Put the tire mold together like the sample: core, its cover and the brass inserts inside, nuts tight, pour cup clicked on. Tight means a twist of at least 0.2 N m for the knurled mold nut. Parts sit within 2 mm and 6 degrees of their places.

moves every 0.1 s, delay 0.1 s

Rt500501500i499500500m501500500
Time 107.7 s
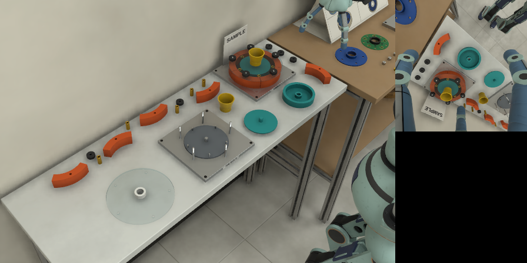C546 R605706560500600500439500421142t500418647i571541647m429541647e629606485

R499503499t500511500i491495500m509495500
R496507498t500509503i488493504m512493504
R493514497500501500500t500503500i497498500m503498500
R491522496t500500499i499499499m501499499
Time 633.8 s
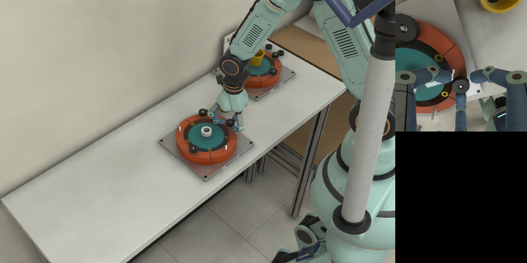C546 R528756507500600500599500489033t500475632i521512632m479512632e567619487

R500500500500492500500t500500501
R500500499500481500500
R500500499500468500500
R500500500500456500500
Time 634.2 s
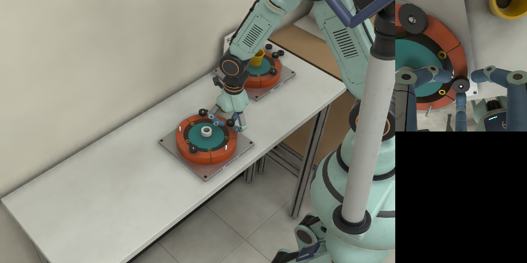C546 R528756506500600500600500508035t500475633i522513633m478512632e567619487

R500500500500450500500
R500500500500448500500
R500500500500447500500
R500500501500448500500
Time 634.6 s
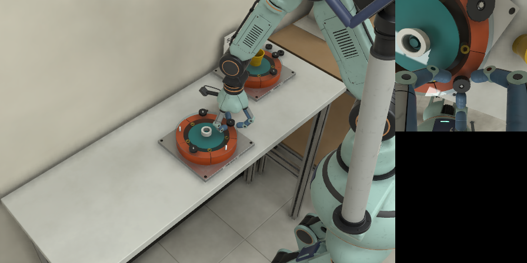C546 R528756506500600500568500574035t500475633i522513633m478512632e567619487

R500500500500448500500
R500500500500448500500
R500500500500448500500
R500500500500447500500
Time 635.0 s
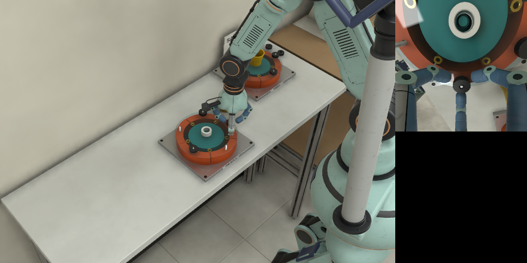C546 R528756506500600501495499600035t500475633i522513633m478512632e567619487

R501500500500448500500
R501500500500448500500
R501500500500448499500
R500500500500448499500
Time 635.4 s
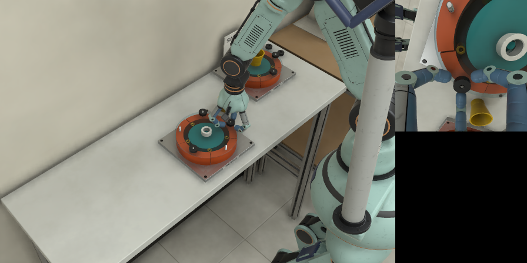C546 R529756506499600500426499567035t500475633i522513633m478512632e568618487

R500500500500448500500
R500499500500448500500
R500500500500447500500
R500501500500447500500
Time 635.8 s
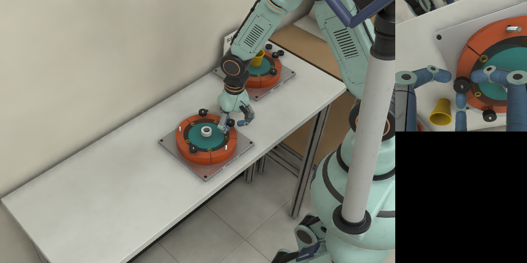C546 R529756506500600500400500506035t500475633i522513633m478512632e568618487

R500501500500447500500
R500500500500448500500
R500500500500449500500
R500500500500448500500
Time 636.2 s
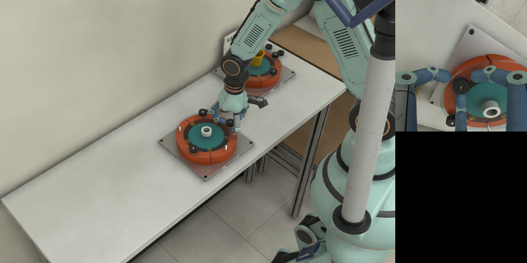C546 R529757506499600500433499426035t500475633i522513633m478512632e568618487

R500499500500448500500
R499499500500447500500
R499500500501448500500
R500500500501449500500
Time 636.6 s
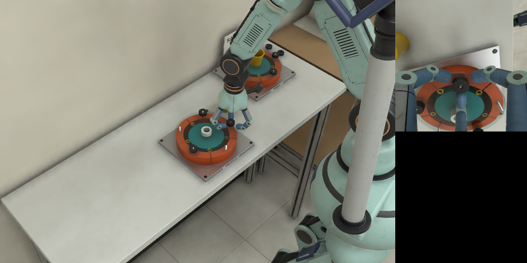C546 R528756506500600499505499400035t500475633i522513633m478512632e568618487

R500500500500456500500
R500500500500467500500
R500500500500480500500
R500500500500492500500
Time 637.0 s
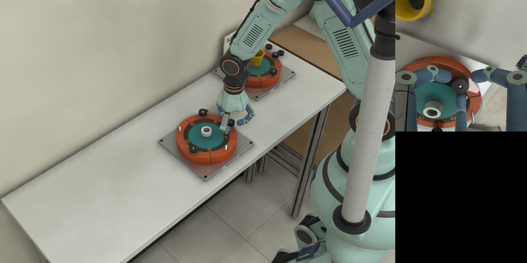C546 R528756506500600500560500420035t500475633i522513633m478512632e568619487

hold
hold
Rt500509500i492496500m507496501
Rt500512500i489494500m510494501
Rt500511500i489494500m510494500
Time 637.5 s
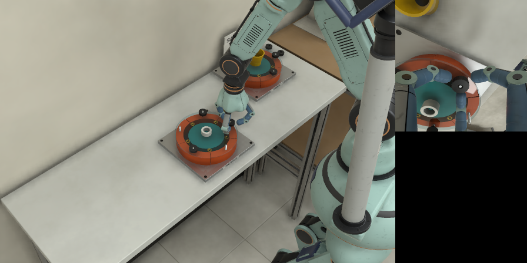C546 R528756506500600500562500422032t500476633i521512633m479512632e568619487

Rt500498498i500500498m500500498
Rt500500496i498498495m502499495
Rt500502495i496497494m505497494
hold
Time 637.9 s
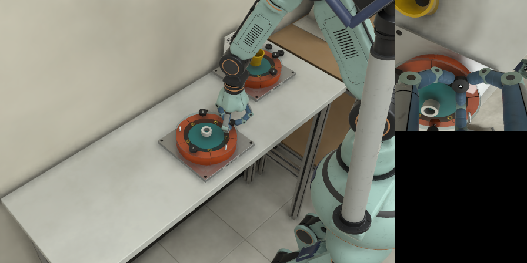C546 R528756506500600500562500422023t500480634i516510633m483510634e567619487

Rt500506498i495497497m506497497
Rt500505498
Ri495497498m505497498
R500499500500503500500t500504498i496497498
R500499500500513500500
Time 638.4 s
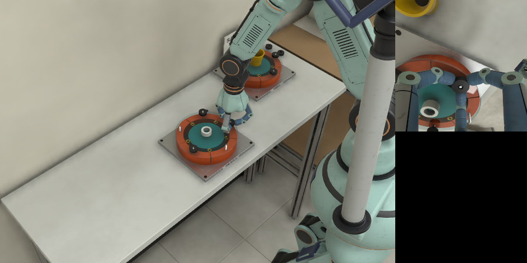C546 R528757506500600500562500422021t500481632i516509632m484509632e567619487

R500499500500525500500
R500499500500538500500
R500499500500548500500
R500500500500552500500i494497497m505496497
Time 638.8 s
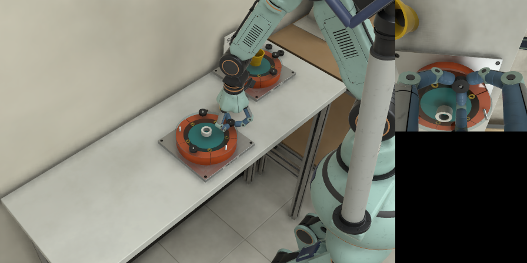C546 R528757506500600500522500402021t500481632i516508632m484510632e567619487

R501500500500552500500
R501499500500552500500
R501499501500553500500m505495496
R501500500500553500500
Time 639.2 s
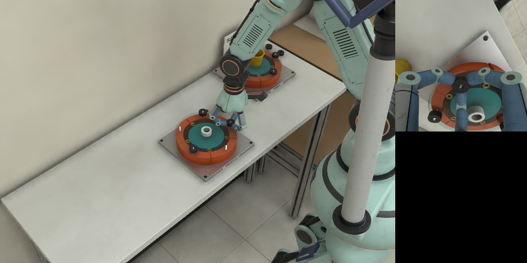C546 R528757506500600500447500416021t500481632i516509632m484510632e567619487

R501500500500552500500t500504498
R501499500500551500500i494497496
R501499499499552500500
R501500499499553500500
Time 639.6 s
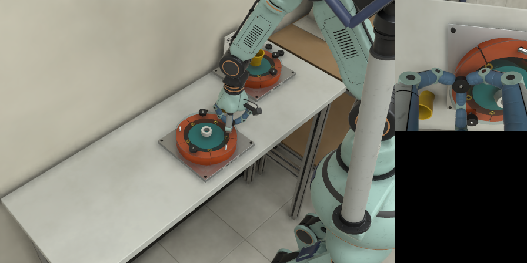C546 R528757506500600500403500478021t500481632i516509632m484509632e567619487

R501500500500553500500
R501499499500553500500
R501499499500552500500
R501500500500552500500
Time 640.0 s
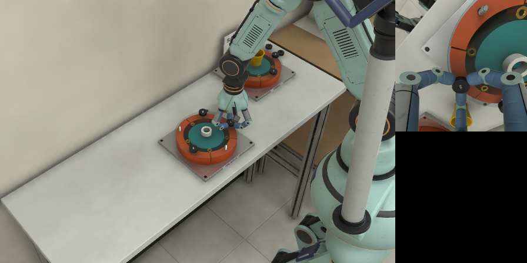C546 R528757506500600500411500545021t500481632i515509632m484509632e567619487

R501500499500552500500
R501500499500552500500
R501500499500552500500
R501499499500552500500
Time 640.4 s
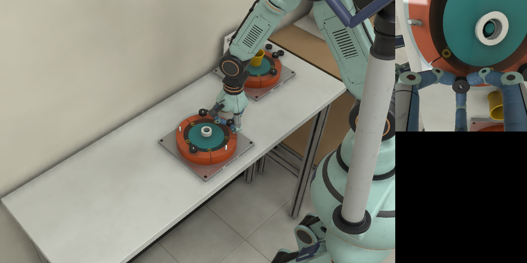C546 R528757506500600500478500598021t500482632i516509632m484509632e567619487

R501499499500553500500
R500500499500552500500
R500500499500552500500
R500500499500553500500
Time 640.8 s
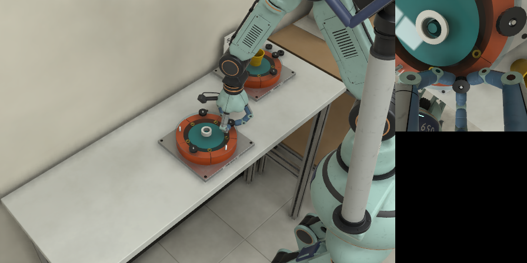C546 R528757506500600500545500589021t500482632i516509632m484509632e567619487

R500499498500553500500
R500500499500552500500
R500500499500549500500
R500499499501540500500
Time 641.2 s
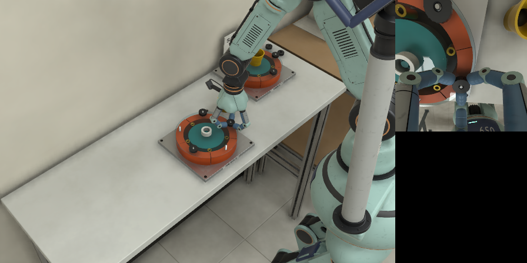C546 R528757506500600500597500523021t500482632i516509632m484509632e567619487

R500499499501527500500
R500499499500513500500
hold
Rm504494497
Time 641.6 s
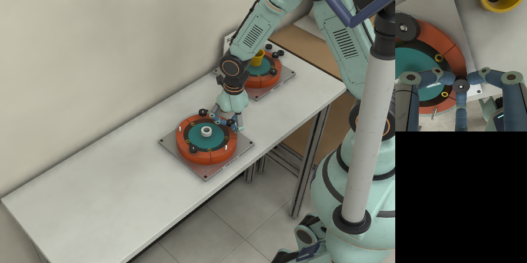C546 R528757506500600500599500489021t500481632i516509632m485509632e567619487

hold
Rt500503499i495498498m502497498
Rt500501500i499499500m501500500
R500500500t500499500i501501500m499501500
Rt500496500i503502500m497502500
Rt500494500i505503500m495503500
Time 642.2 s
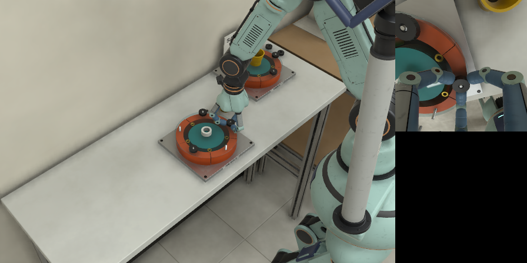C546 R528757506500600500599500489022t500481633i517509633m484509632e567619487

Rt500494500i505503500m495503500
Rt500497500i503502500
hold
R500500500500497500500
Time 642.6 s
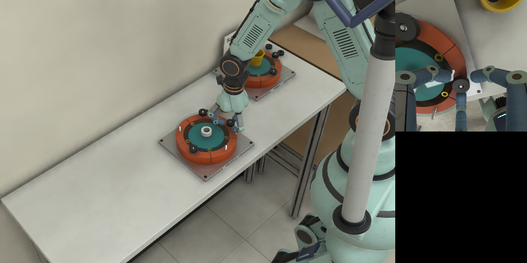C546 R528757506500600500599500489034t500474633i522512633m479512632e567619487

R500499500500487500500
R500499500500475500500
R500499500500462500500
R500500500500452500500
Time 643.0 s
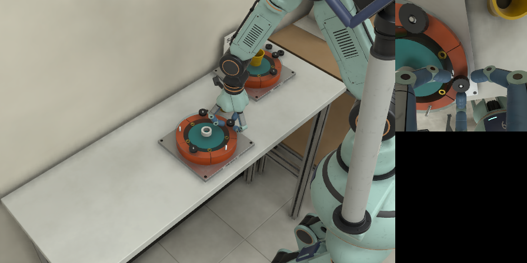C546 R528756506500600500600500509035t500474633i522512633m478513632e567619487

R500500500500449500500
R500500500500447500500
R500500500500447500500
R500500500500448500500
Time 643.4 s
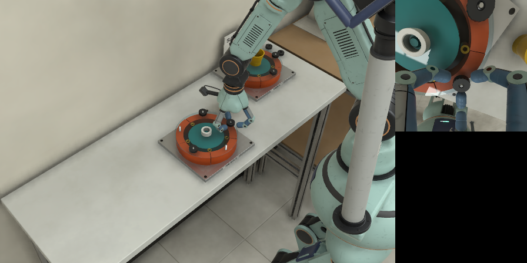C546 R528756506500600500567500574035t500474633i522512633m478513632e567618487

R500500500500449500500
R500501500500448500500
R500501500500448500500
R500500500500448500500
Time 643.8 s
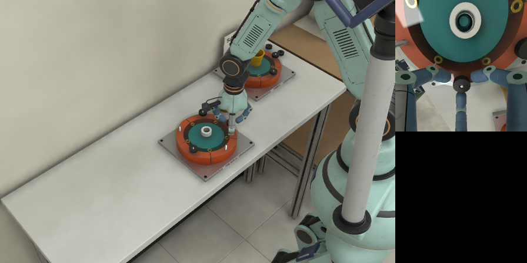C546 R528757506500600500495500600035t500474633i522512633m478513632e567619487

R500500500500448500500
R500500500500448500500
R500500500500447500500
R500500500500448500500
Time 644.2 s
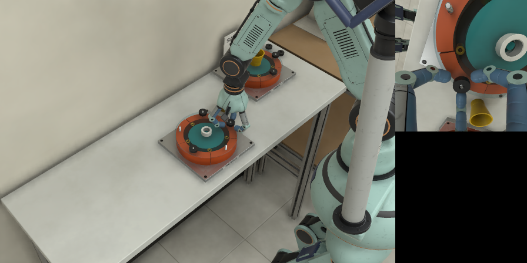C546 R528757506500600500426499567035t500474633i522512633m478513632e567619487

R500500500500447500500
R500500500500447499500
R500500500500448500500
R500500500500449500500
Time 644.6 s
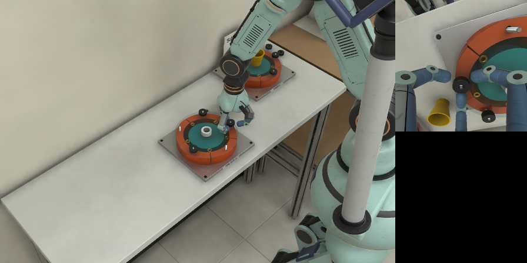C546 R528757506500600500400500494035t500474633i522512633m478513632e567619487

R500500500500448500500
R500500500500448500500
R500500500500448500500
R500500500500448500500
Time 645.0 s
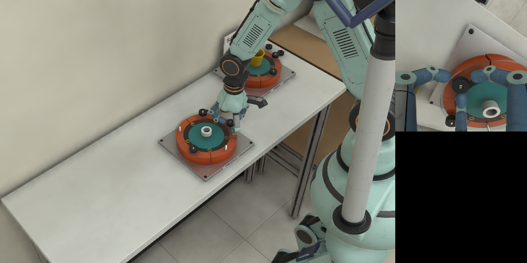C546 R528757506500600499433500426035t500474633i522512633m478513632e567619487

R500500500500448500500
R500500500500447500500
R500500500500448500500
R500500500500452500500
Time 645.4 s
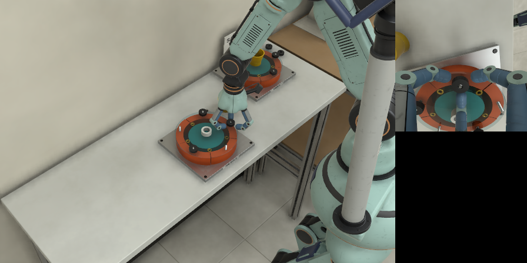C546 R528757506500600499505499400035t500474633i522512633m478513632e567619487

R500500500500461501500
R500500500500472501500
R500500500500486500500
hold
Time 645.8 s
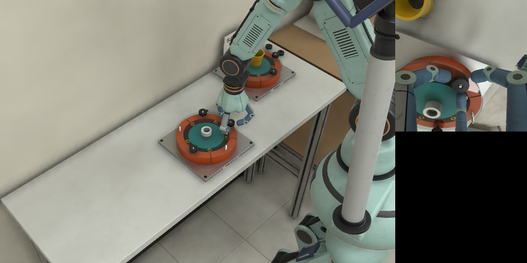C546 R528757506500600500560500420035t500474633i522512633m478513632e567619487

hold
Rt500509500i493496500m507496500
Rt500513500i489494500m510494500
Rt500512500i489494500m510494500
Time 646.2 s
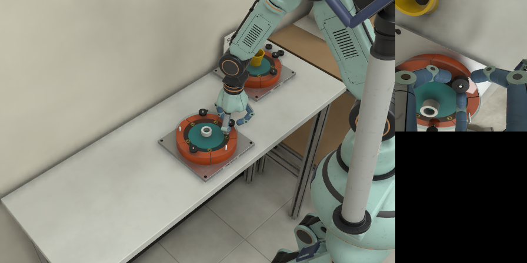C546 R528757506500600500563499422032t500476633i521512633m479512632e567619487

Rt500499499i500500499m500500499
Rt500503497i495497496m505497497
Rt500506495i492496494m508495494
Rm508495496
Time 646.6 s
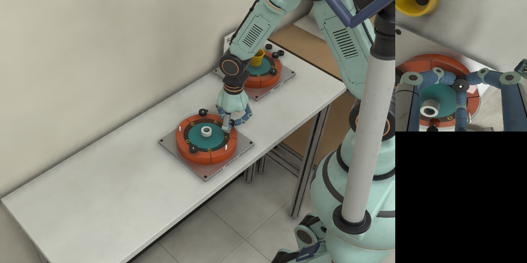C546 R528757506500600499562499422018t500482633i515508632m485509632e567619487

Rt500506497
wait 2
R500500500500503500500
R500500500500513500500
R500500500500525500500
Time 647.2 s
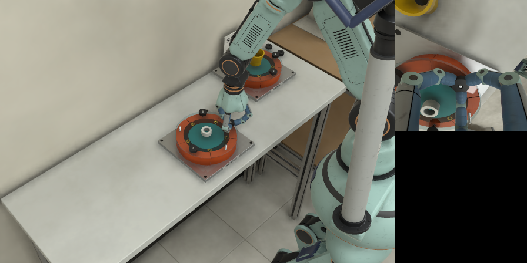C546 R528757506500600499561499421015t500484632i513507632m487508632e567619487

R500500500500538500500
R501500500500549500500
R501500500500552500500
R501500500500553500500
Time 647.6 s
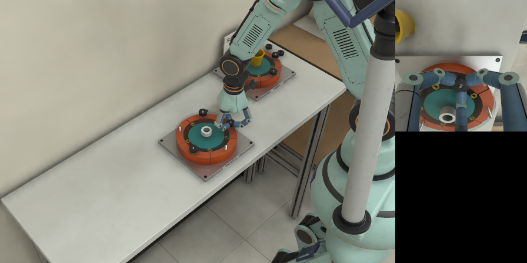C546 R528757506500600500513500401015t500484632i513507631m487508632e567619487

R501500500500552500500
R501500500500552499500
R501500500500553499500
R501500500500553500500
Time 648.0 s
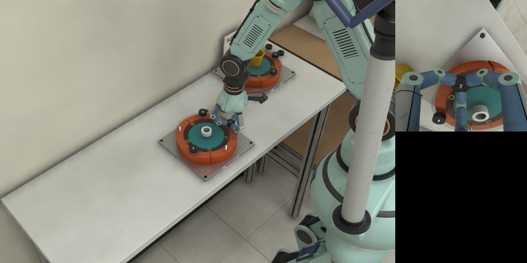C546 R528757506500600500439500421015t500484632i513508631m487508632e567619487

R501500500500552500500
R501500500500552500500
R501500499500552500500
R501500499500552500500
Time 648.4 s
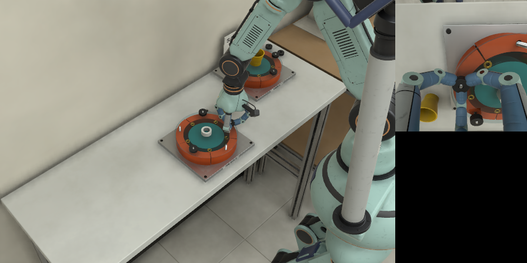C546 R528757506500600500401500488015t500485632i513508632m487508632e567619487

R501500500500552500500
R501500500500552500500
R501500499500553500500
R501500499500552500500
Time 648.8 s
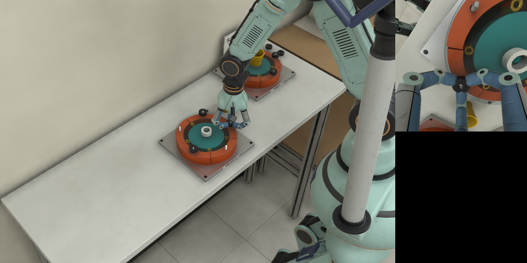C546 R528757507500600500421500562015t500485632i513508632m487508632e567619487

R501500499500552501500
R501500499500552501500
R500500499500553500500
R500499499500553500500
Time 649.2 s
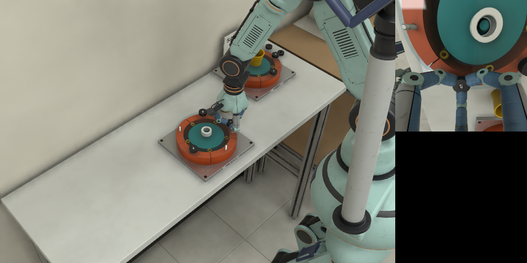C546 R528757506500600500487500599014t500485632i513508632m488508632e567619487

R500499500500552500500
R500499500500552500500
R500500500500553500500
R500500500500552500500
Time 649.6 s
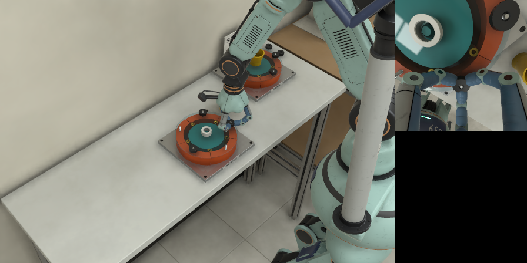C546 R528757506500600500562500579014t500485632i514507632m488509632e567619487

R500500500500552500500
R500500500500549500500t500504498i492499496m505493495
R500500499500540500500i492501497m503492496
R500500499500528500500i491502497m502490496
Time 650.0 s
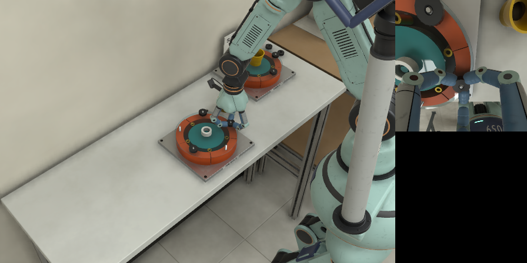C546 R528757506500600500597500523014t500485632i515504632m490511632e567619487

R500500500500496500500m503490495
Ri489502496
hold
hold
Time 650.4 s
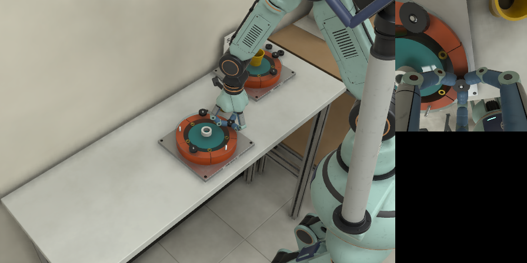C546 R528757506500600500600500505015t500484632i514506632m488509632e567619487

hold
Rt500504498i493499497m504494496
Rt500501499i497500499m501497499
Rt500499500i501500500m499500500
Rt500497500i502502500m497501500
Rt500495500i504503500m496502500
Rt500490500i507507500m491504500
Rt500493500m493503501
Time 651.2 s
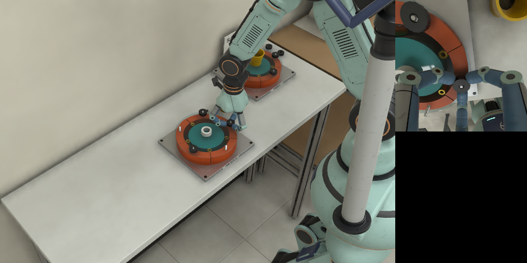C546 R528757506500600500600500505023t500480633i518508633m485511632e567619487

Ri504504500
Rm498500500
hold
R500500500500499500500i499500500
R500500500500490500500
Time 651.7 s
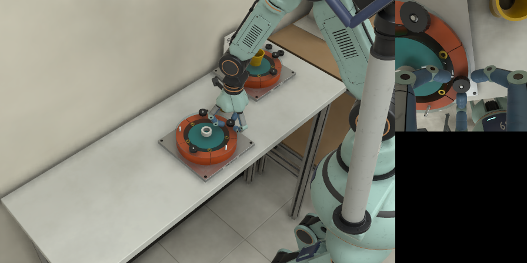C546 R528757506500600500600500505035t500474633i523513633m479513632e567619487

R500500500500478500500
R500500500500464500500
R500500500500453500500
R500500501500448500500
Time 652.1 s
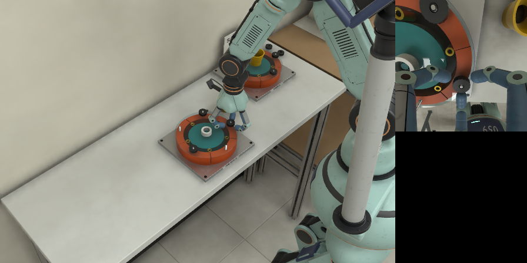C546 R528757506500600500593500536035t500474633i522513633m478513632e567619487

R500499501500447500500
R500499500500447500500
R500500499500447500500
R499500499500447500500
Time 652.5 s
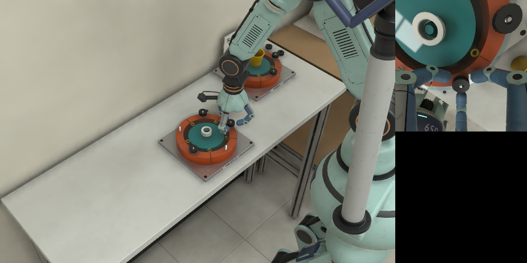C546 R528757507500600500540500592035t500474633i522513633m478513632e567619487

R499500500500448500500
R500500500500458500500
R500500500500469500500
R500500500500482500500
